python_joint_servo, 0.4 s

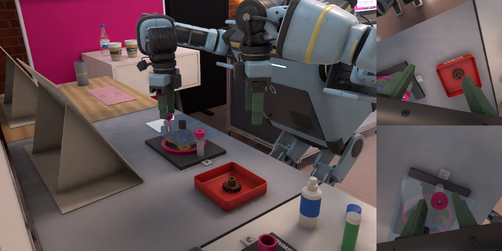R joints 138 24 -97 98 105 -88 128, 497 -72 90, 0 1 -100, -81 -59 0, 42. L joints 137 50 -81 118 109 -104 -143, 428 219 158, 0 0 -100, 55 84 0, 80. Torso joints 333. Base. Camera 912 724 413, -48 -79 -38, -84 54 -4
right.servo_j([2.415, 0.416, -1.686, 1.718, 1.828, -1.530, 2.227])
right.gripper.move(0.042)
left.servo_j([2.398, 0.876, -1.405, 2.053, 1.901, -1.810, -2.492])
left.gripper.move(0.080)
torso.move(0.333)
base.move(0.000, 0.000, 0.000)

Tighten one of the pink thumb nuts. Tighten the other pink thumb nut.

right.servo_j([2.488, 0.616, -1.672, 1.864, 1.878, -1.585, 2.179])
right.gripper.move(0.054)
left.servo_j([2.402, 0.875, -1.402, 2.051, 1.905, -1.814, -2.492])
torso.move(0.332)
